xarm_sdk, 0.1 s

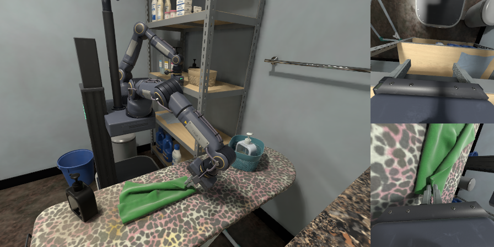R 88 -670 678, -24 53 -81, -34 74 58, 4. L 374 -48 892, 0 0 -100, 0 100 0, 110. Camera -237 -1126 1197, 50 77 -41, 85 -53 4
right.set_servo_cartesian([88.0, -669.6, 678.4, 144.5, 0.1, -155.2])
right.set_gripper_position(33)
left.set_servo_cartesian([374.4, -47.5, 891.9, 179.9, -0.1, 180.0])
left.set_gripper_position(850)

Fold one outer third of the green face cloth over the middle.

right.set_servo_cartesian([88.5, -672.2, 678.9, 144.5, 0.2, -155.1])
right.set_gripper_position(141)
left.set_servo_cartesian([374.5, -47.6, 891.8, 179.9, -0.1, 180.0])
